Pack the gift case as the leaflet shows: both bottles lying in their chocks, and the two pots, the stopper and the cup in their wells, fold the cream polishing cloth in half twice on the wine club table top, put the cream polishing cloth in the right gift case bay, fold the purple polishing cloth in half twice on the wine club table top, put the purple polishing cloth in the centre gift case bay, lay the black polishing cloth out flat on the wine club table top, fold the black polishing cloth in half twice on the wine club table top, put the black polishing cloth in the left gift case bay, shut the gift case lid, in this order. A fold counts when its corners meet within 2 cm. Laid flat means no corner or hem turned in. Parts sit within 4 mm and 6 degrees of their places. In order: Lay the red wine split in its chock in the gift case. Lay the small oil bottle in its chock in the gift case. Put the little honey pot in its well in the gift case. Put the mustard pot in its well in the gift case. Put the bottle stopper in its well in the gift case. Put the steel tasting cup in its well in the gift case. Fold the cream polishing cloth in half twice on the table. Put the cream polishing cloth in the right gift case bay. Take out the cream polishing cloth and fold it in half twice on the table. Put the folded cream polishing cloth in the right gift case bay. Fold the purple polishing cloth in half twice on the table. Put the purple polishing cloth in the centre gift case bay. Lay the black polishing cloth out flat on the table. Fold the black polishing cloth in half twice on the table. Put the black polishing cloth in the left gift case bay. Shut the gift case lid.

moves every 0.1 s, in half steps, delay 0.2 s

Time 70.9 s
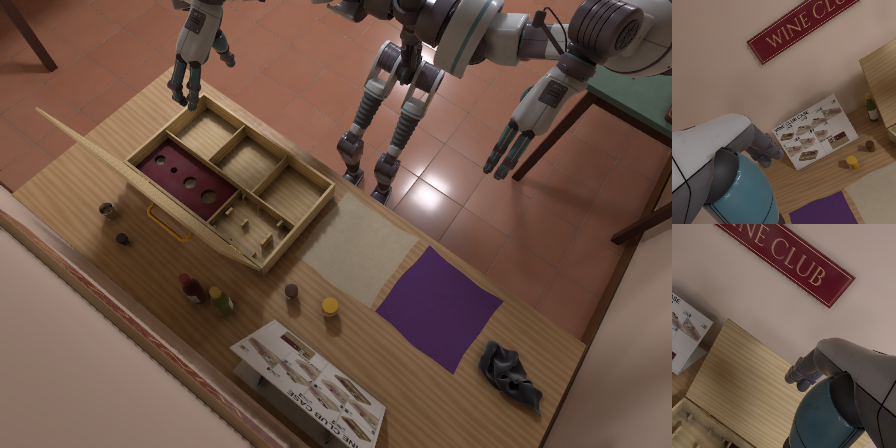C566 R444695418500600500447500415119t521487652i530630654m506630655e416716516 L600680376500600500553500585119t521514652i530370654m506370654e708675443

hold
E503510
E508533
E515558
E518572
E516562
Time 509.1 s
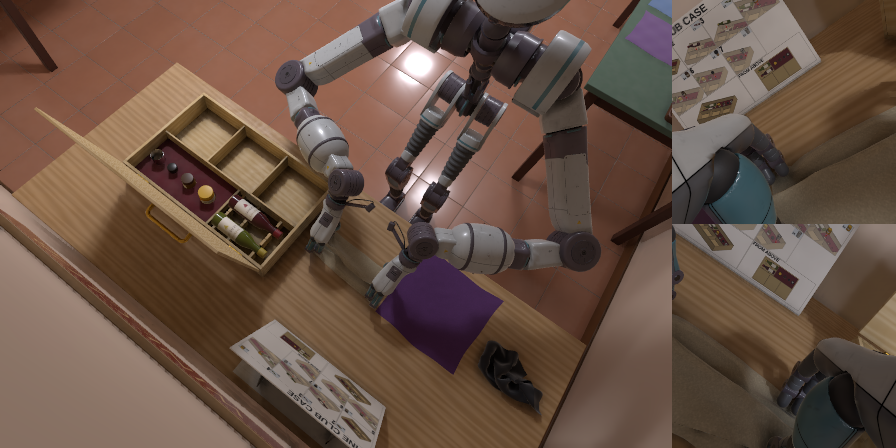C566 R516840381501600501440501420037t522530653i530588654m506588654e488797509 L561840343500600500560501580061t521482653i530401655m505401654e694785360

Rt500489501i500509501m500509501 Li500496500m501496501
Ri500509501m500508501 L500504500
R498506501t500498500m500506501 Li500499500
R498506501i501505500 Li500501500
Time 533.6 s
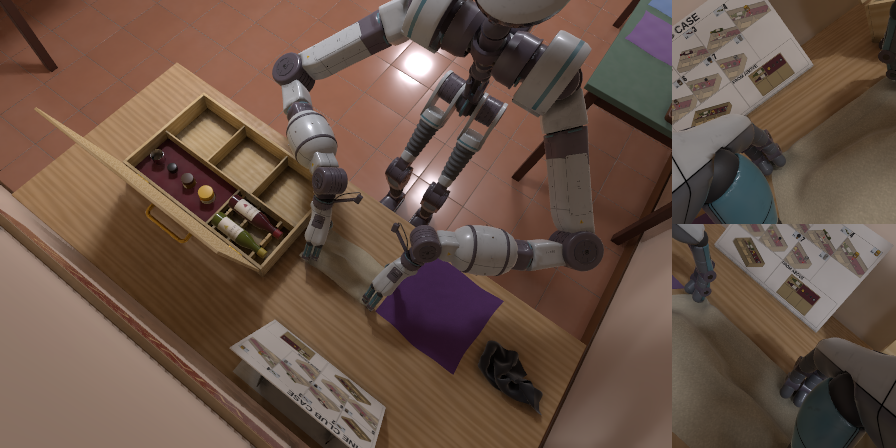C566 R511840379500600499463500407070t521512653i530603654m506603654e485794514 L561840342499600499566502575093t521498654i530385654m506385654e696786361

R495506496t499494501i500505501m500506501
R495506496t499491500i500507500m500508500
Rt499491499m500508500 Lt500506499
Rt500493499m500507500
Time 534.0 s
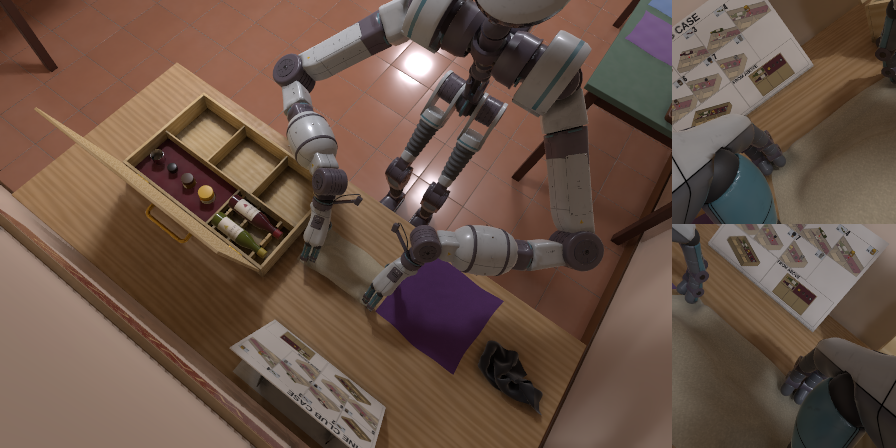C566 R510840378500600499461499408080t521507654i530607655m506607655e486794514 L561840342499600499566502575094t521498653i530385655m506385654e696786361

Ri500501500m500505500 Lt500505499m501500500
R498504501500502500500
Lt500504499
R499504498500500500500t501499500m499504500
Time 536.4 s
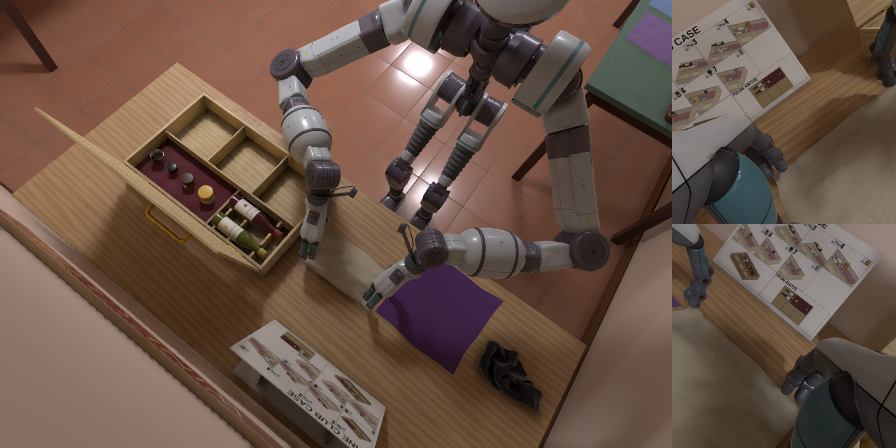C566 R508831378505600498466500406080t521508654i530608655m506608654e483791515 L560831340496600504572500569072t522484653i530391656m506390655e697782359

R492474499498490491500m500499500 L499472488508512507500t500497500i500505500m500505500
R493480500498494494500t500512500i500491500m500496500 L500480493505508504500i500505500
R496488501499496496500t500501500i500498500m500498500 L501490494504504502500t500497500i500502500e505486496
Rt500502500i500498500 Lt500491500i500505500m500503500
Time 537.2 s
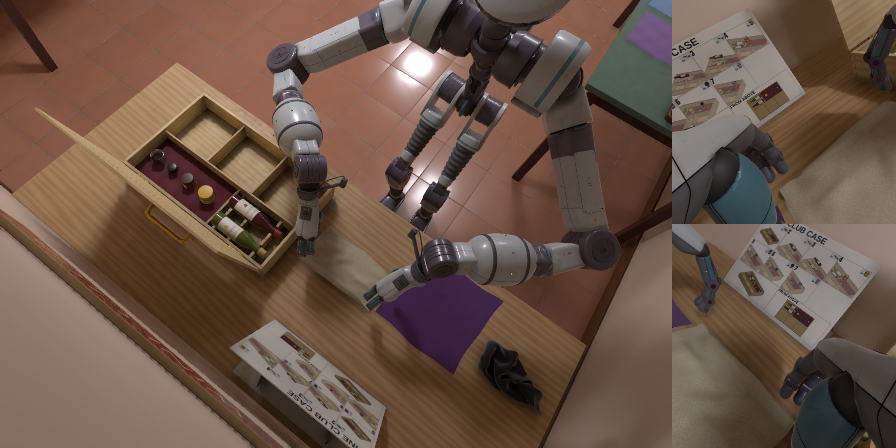C566 R506825378514599497474500403069t521513653i530602655m506604654e481786517 L560825337492599511578499562066t521484654i529397655m506398655e700776358

hold
hold
R508506504500506503500t500501500i500499500m500499500
R518512511502514506500t500505500i500495500m500495500
R527518517503520508500t500508500i500492500m500492500e507514500
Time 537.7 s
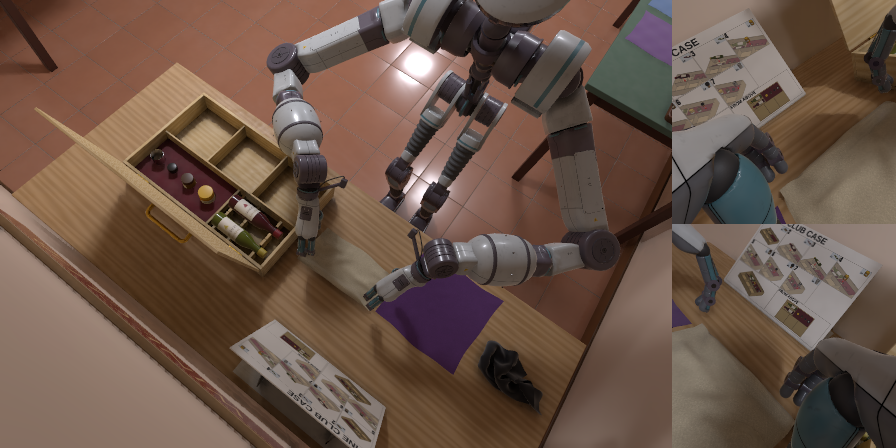C566 R506824378513599497474500404070t521513653i530603655m506604654e481787517 L560824337492599511578500562071t521487653i529397655m506397655e700776357

R531520519504524509500t500511500i500494500m500489500e509516496
R534522520504526509500t500511500i500494500m500489500
R534524520505524511500t500510500i500493500m500489500
R529528516503520510500t500509500i500490500m500495500
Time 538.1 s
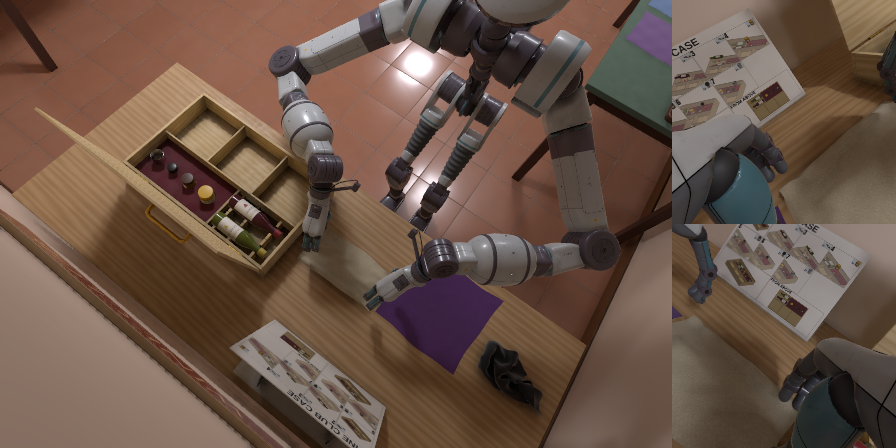C566 R512828382508600497460500408053t521521654i530596655m506594654e482789517 L560824337492599511578500562071t521487653i529397655m506397655e700776357

R525530514503516508500t500503500i500495500m500495500
R518528511502510506500t500503500i500495500
R512520506502506506500t500502499m500499500
R507512502t501512497i500492498m500496499
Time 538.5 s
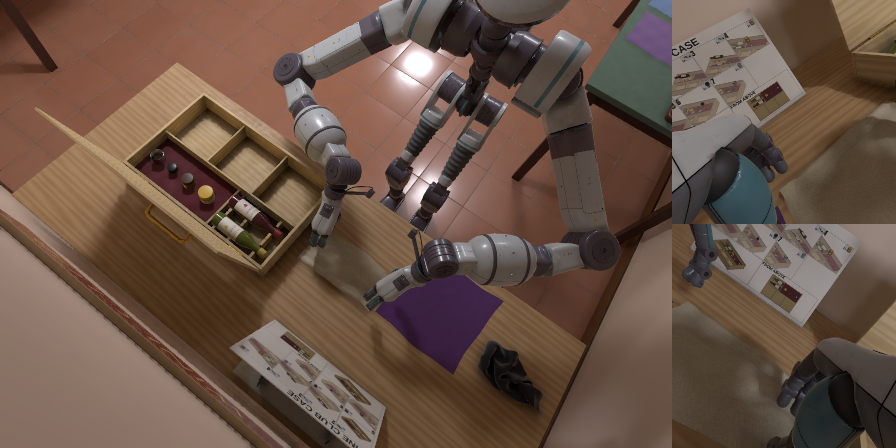C566 R517834385502600498447499415036t522530654i530587655m506586654e486795515 L560824337492599511578500562071t521487653i529397655m506397655e700776357

Rt500501500i500498500m500499500
Rt500505499i500496499m500498499
Rt499495501i500502501m500501500
hold
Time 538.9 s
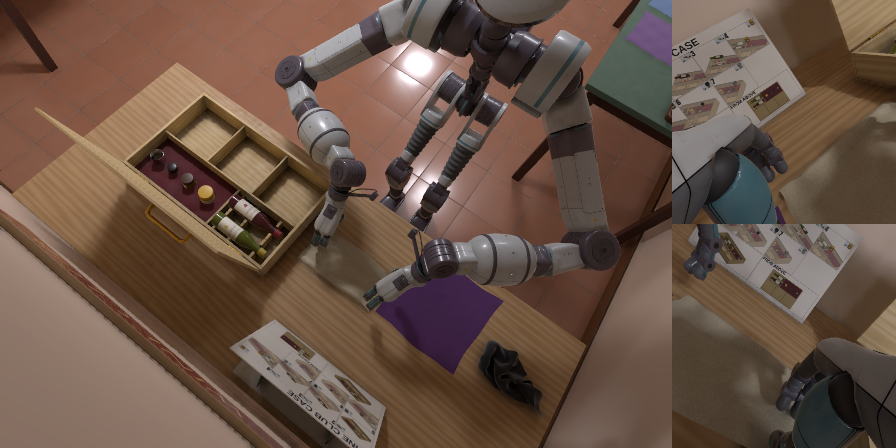C566 R518836385499600499446499416026t522536652i530582654m506583654e487797515 L560824337492599511578500562071t521487653i529397655m506397655e700776357

Rm500501501
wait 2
R498504501
R500512503
R501518502
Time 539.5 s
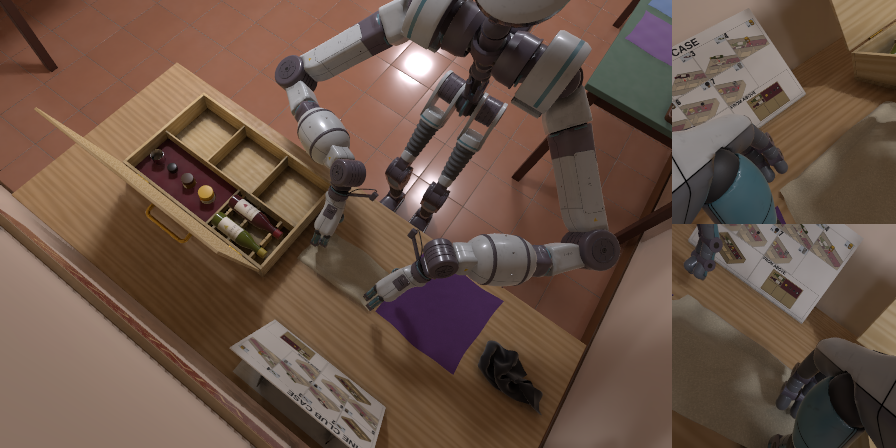C566 R518836385499600499446499416031t521533653i530583655m506584655e487797515 L560824337492599511578500562071t521487653i529397655m506397655e700776357

R501520502
R500516500
R500512500
R502506499
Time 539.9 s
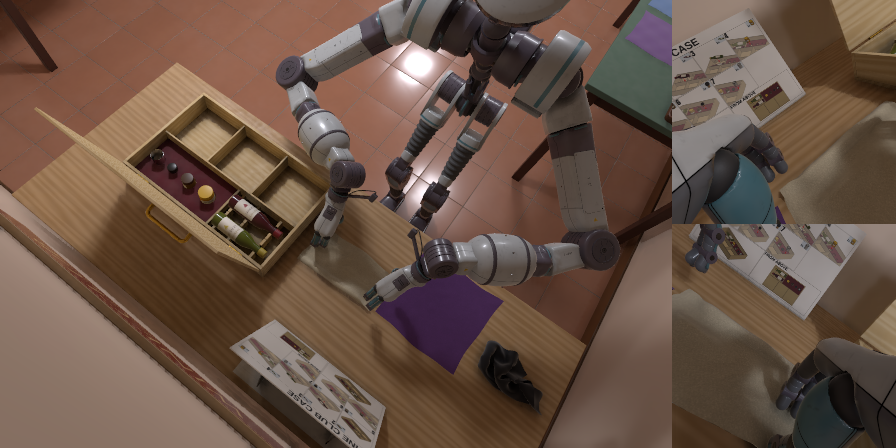C566 R518839386499600499446499416031t521533653i530583655m506584655e488798515 L560824337492599511578500562071t521487653i529397655m506397655e700776357

R500506500
hold
R500506500
Rm500501500
Rt501500501
R500504500t500503500i500497500m500497500
Rt500504500i500495500m500496500
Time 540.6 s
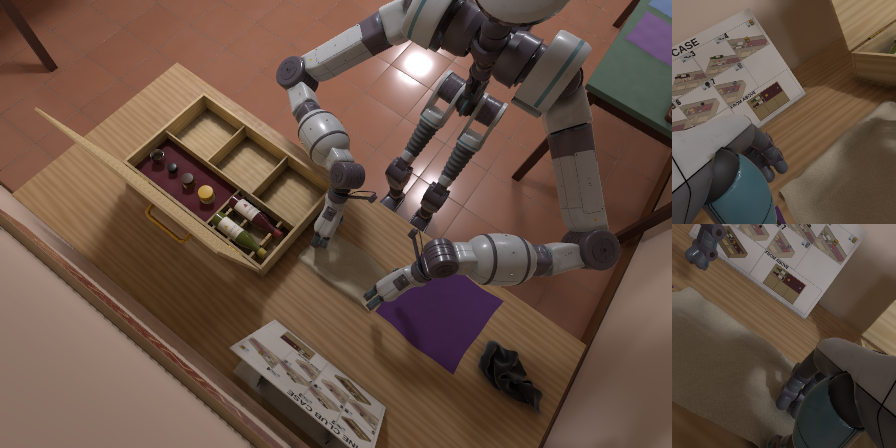C566 R518840386499600499446499416031t521532653i530583655m506583654e488798516 L560824337492599511578500562071t521487653i529397655m506397655e700776358

Rt500505500m500495500
Ri500495500m500495500
R500504500t500505500i500495500m500495500
R500504500500500500500t501506500i500495500m500495500
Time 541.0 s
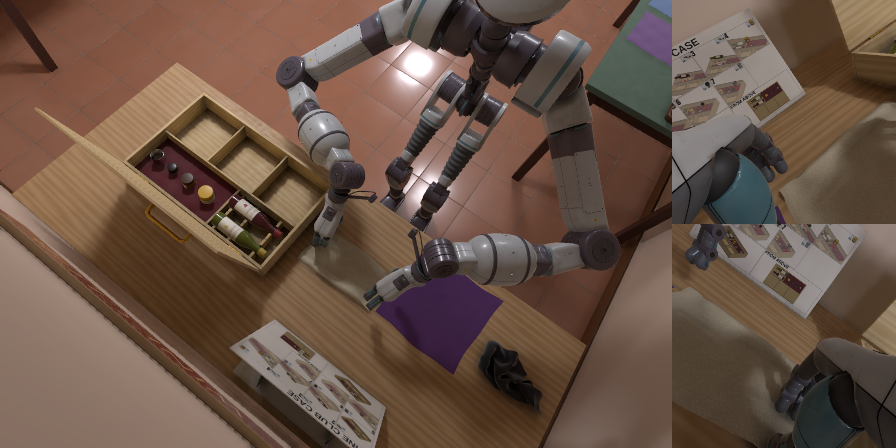C566 R518840386500600499446499416024t521534653i530579655m506579654e488798516 L560824337492599511578500562071t521487653i529397655m506397655e700776357

Ri500495500m500495500
Rt500506500i500495500m500495500
Rt500507500i500495500m500495500
Rt500507499i500494500m500495500
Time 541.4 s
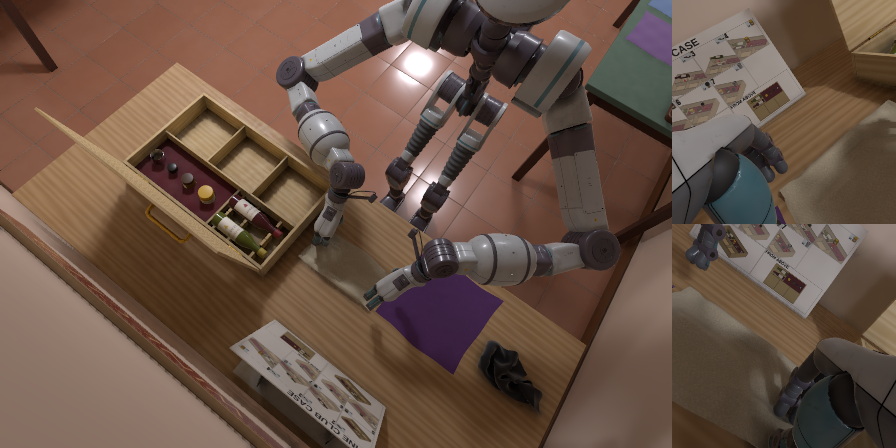C566 R518840386500600499446499416015t521538654i530573655m506573654e488798515 L560824337492599511578500562071t521487653i529397655m506397655e700776357

Rt500508499i500494500m500495500
Rt500507499i500494500m500495500
Ri500494499m500495500
Rt500505500i500494499m500495500
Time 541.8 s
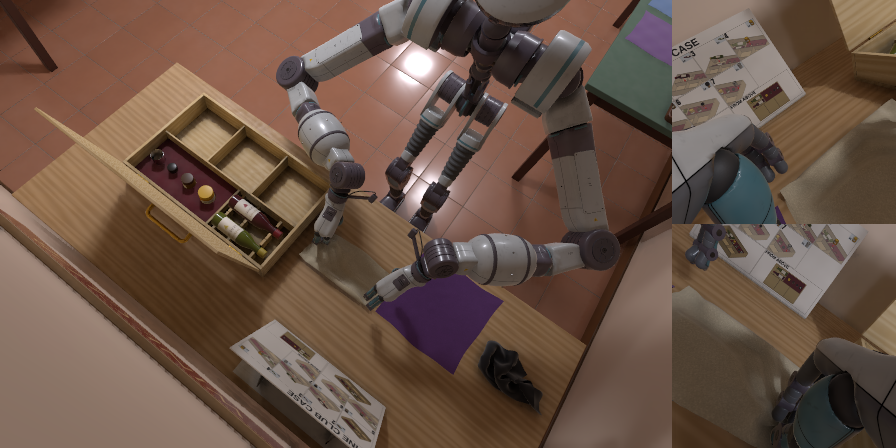C566 R518840386500600499446499416002t521545653i530567655m506567654e488798515 L560824337492599511578500562071t521487653i529397655m506397655e700776357

Rt500505500m500495500
Rt500506500
R500506500t500508499
Rt501507498i500496499
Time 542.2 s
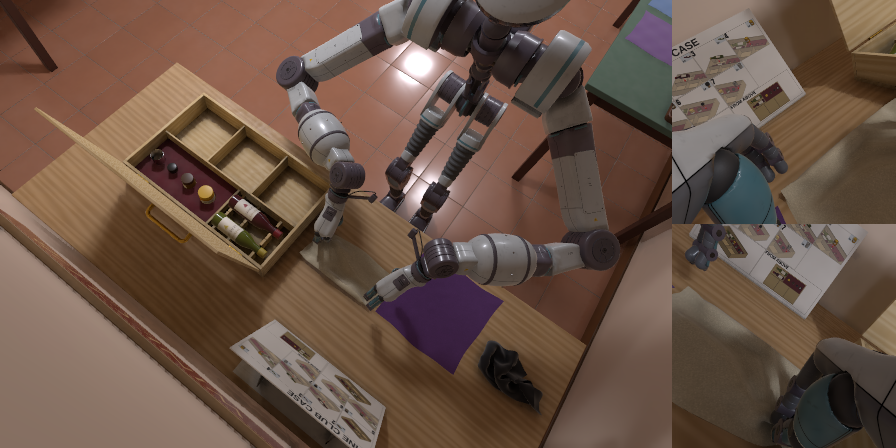C566 R518840386500600499446499416000t521547654i530562655m506563655e488798515 L560824337492599511578500562071t521487653i529397655m506397655e700776357

Rt501512496i500494498m500496498
Rt502516494i499491496m501494497
hold
R500500500
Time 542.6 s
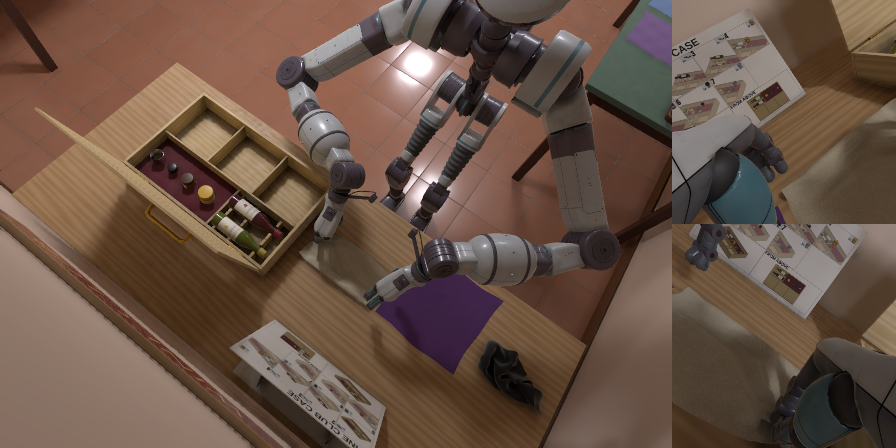C566 R518840386499600499446499416000t521549654i530561655m505562655e488798515 L560824337492599511578500562071t521487653i529397655m506397655e700776358

hold
R500498500
R501494502 L500500500
R501488502
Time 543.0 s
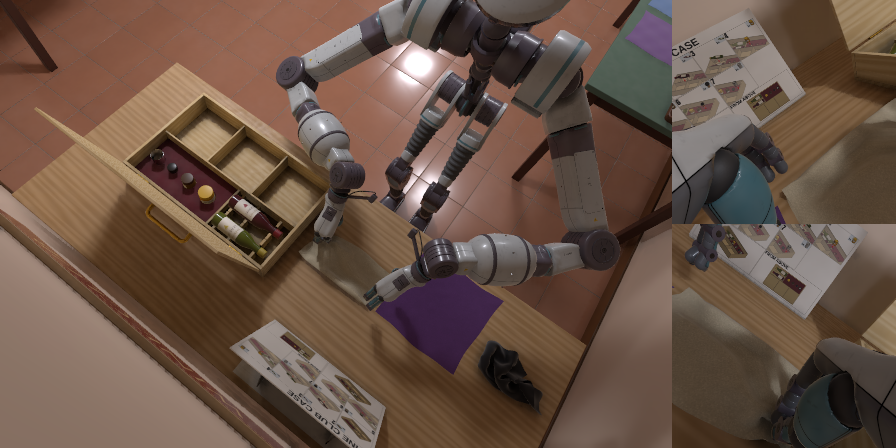C566 R518839386500600499446499416000t521549654i530561654m506562655e488798515 L560824337492599511578500562071t521487653i529397655m506397655e700776357

R500486500
R500484500m500494497
R500486500
R500490500
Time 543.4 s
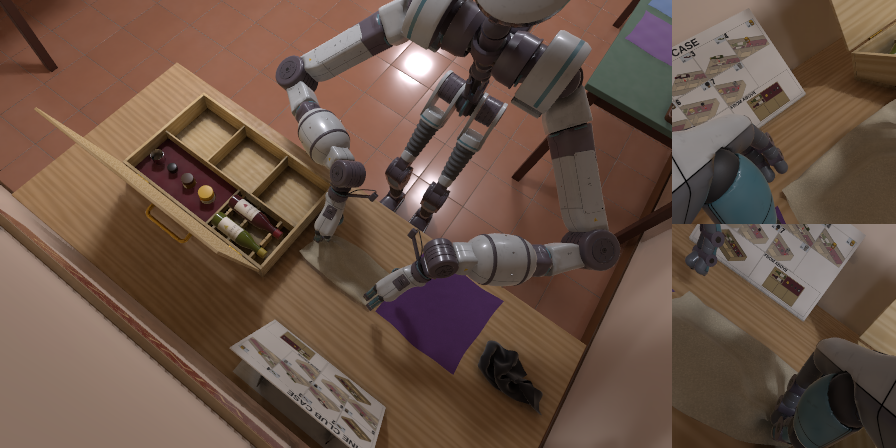C566 R518837386500600499446499416000t521549654i530561654m506562655e488798515 L560824337492599511578500562071t521487653i529397655m506397655e700776357

hold
R500498500
hold
hold
hold
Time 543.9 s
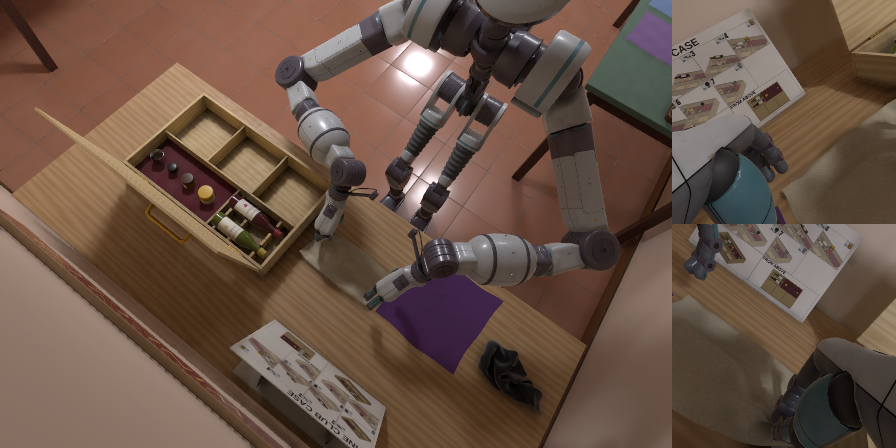C566 R518835386500600499446499416000t521550654i530561654m506562655e488797515 L560824337492599511578500562071t521487653i529397655m506397655e700776358

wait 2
R497506500500502500500
R494512499500504500500
R494514499498506501500
R494512499498506501500
hold
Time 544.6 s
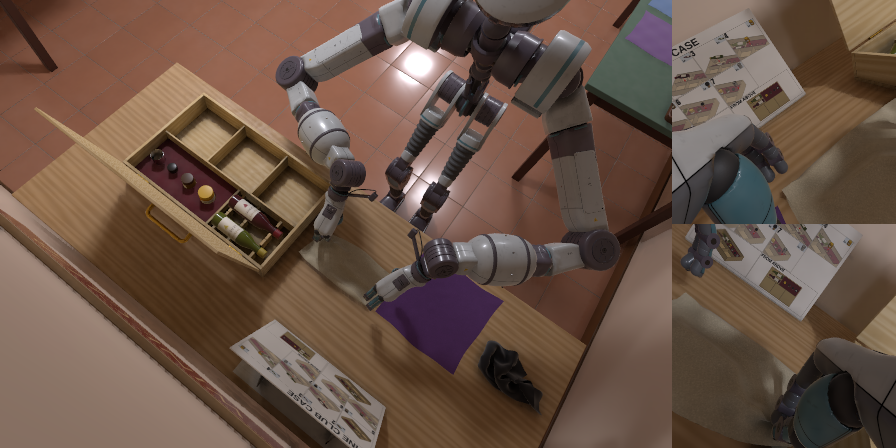C566 R518837386500600499445499417000t521550654i530561654m506562655e488798515 L560824337492599511578500562071t521487653i529397655m506397655e700776358

R497502500500502500500
R500500500
hold
hold
